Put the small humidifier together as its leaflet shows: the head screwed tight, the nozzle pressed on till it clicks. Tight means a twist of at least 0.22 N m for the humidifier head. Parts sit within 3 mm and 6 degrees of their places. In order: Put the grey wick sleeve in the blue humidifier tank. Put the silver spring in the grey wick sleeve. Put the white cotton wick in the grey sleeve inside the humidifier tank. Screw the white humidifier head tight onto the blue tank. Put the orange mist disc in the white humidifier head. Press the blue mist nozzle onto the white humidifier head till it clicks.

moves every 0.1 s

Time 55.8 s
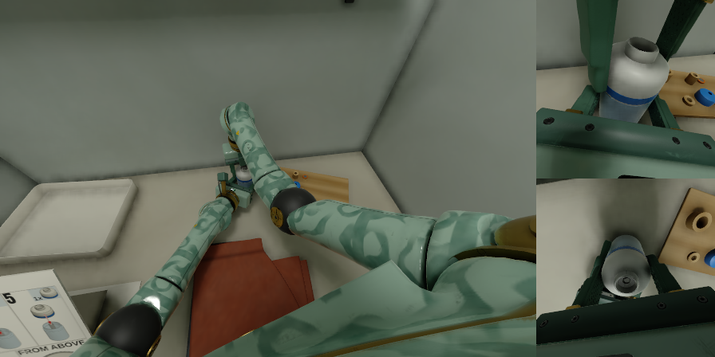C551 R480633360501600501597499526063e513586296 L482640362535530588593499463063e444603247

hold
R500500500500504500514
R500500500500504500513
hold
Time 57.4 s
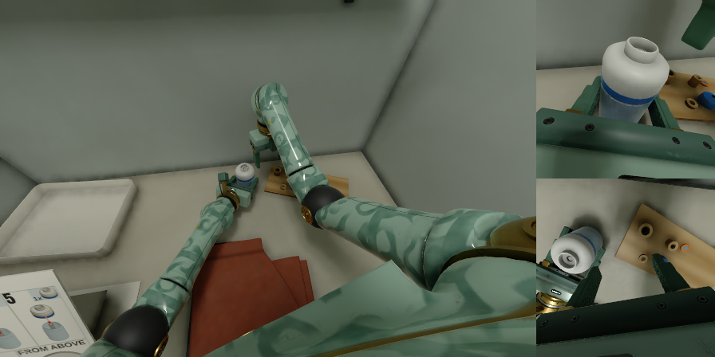C551 R504622364501600501587498549076e532592302 L481640362533530590594499466063e447603247

R550514508500488500500e532511500
R549514508500488500500e529509500
R547513509500488499500e527506501
R544512509500488499500
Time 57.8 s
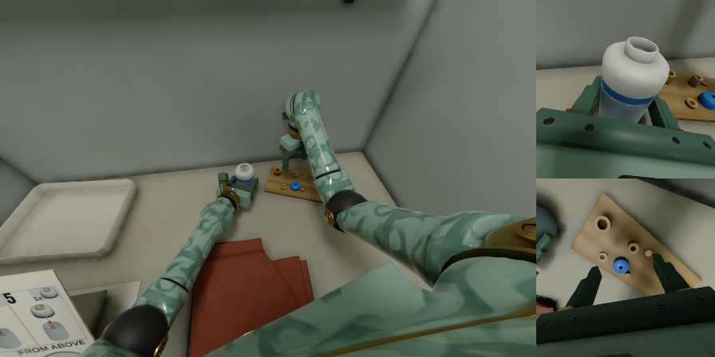C551 R525628368501600502577498564076e545597302 L481640363533530590594499466063e447603247

R532513506500490500500
R520513504500492500500
R509512501
R502511500
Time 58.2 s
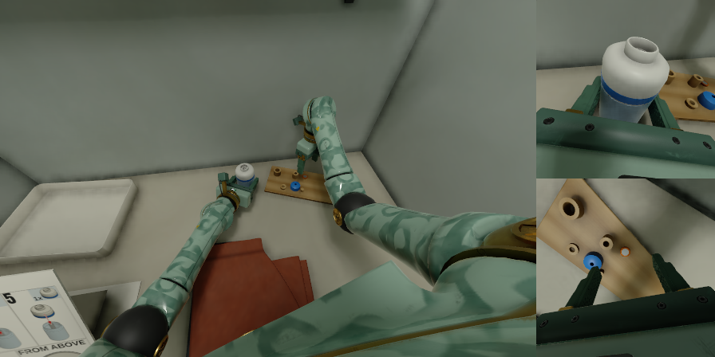C551 R535634370500600501568499573076e548598301 L481640363533530590594499466063e447603247

R499507500
hold
hold
hold
R500499499500499500460
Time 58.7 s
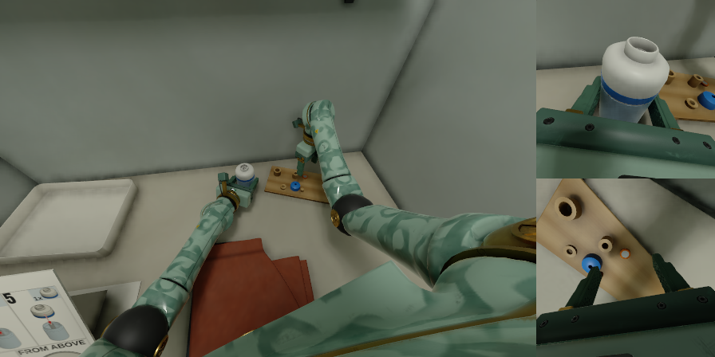C551 R535636370501600502569498573076e547598300 L481640363533530590594499466063e447603247

R500499499500499500460
R501500500500500500469
hold
R500505500
